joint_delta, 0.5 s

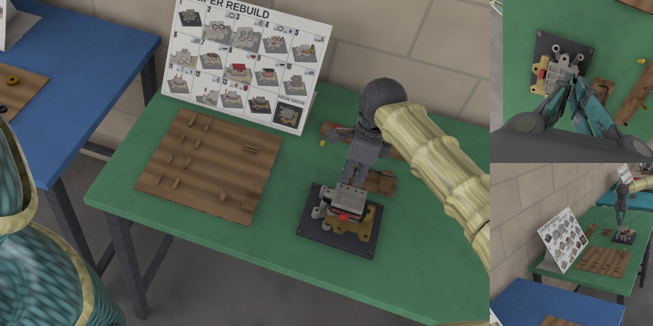R joints 130 55 51 108 109 79 -54, 698 -327 135, 0 0 -100, 99 15 0, 8. Torso joints 561. Base. Camera -6 -359 971, 57 24 -78, 46 -88 7

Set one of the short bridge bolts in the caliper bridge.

R496500498501497496501492 B500500500
